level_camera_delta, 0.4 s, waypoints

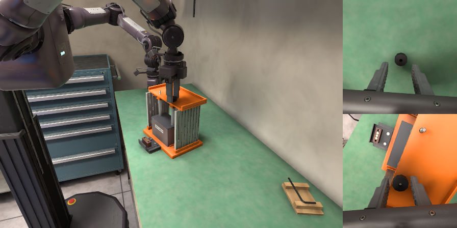R 7 293 695, 0 100 0, 49 0 87, 37. L -91 447 1035, 0 100 0, 10 0 99, 40. Base. Camera 1329, 0 46 89, 100 0 0

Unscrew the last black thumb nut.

R500501500500582500500 L500500500 B500500500
